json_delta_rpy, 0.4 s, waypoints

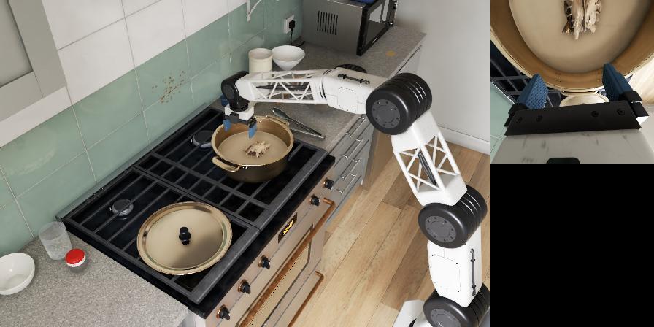R 926 -153 220, 0 0 -100, -99 -11 0, 94. Camera 65 1016 1285, 44 -62 -65, -82 -57 -2

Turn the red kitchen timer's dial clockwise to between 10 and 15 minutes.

{"arm": {"position": {"x": 43.6, "y": 161.7, "z": -8.5}, "rotation": {"roll": -0.2, "pitch": 0.0, "yaw": 27.2}}}
